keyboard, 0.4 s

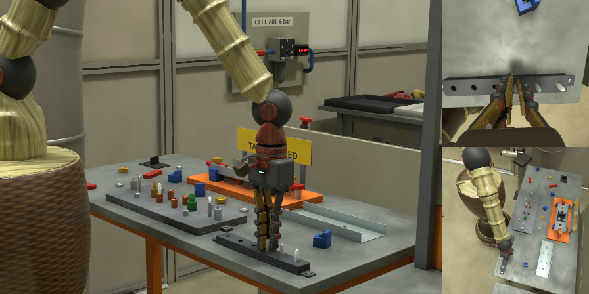R 103 492 1410, 0 100 0, 65 0 -76, 9. Base. Camera 530, 0 20 98, 100 0 0

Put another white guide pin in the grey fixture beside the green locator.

> d1 r14 x2
